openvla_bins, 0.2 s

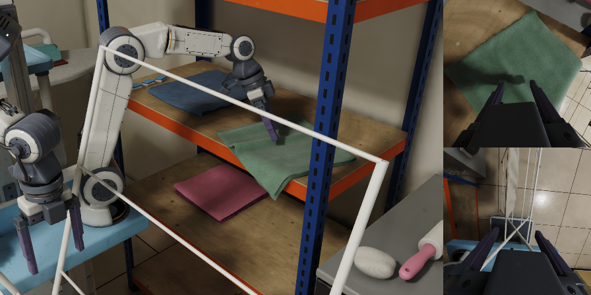R -303 198 883, -1 88 48, -72 33 -61, 80. L 142 -45 1284, 41 83 38, -14 47 -87, 56. Camera 717, 1 -88 -48

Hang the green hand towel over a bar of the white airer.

128 128 128 128 128 128 255 131 133 131 128 128 128 179
